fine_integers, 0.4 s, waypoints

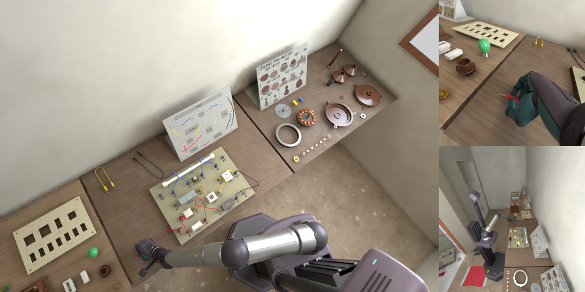R 225 717 20, -17 42 -89, 92 38 0, 1, tips 17 35 106, 19 56 108, 7 44 66, -10 42 59, -21 41 53. Base. Camera 162 458 1323, 35 -21 -91, -32 -94 9
22521,71746,2048,-15183,-22670,-3667,65,1714,3450,10600,1861,5594,10757,676,4436,6625,-972,4219,5878,-2116,4102,5326,0,0,0

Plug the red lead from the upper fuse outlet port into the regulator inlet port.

22527,71789,2890,-15181,-22678,-3657,0,1791,4093,10348,1947,5054,10483,679,4499,6281,-974,4278,5713,-2123,4127,5080,-6,28,-1
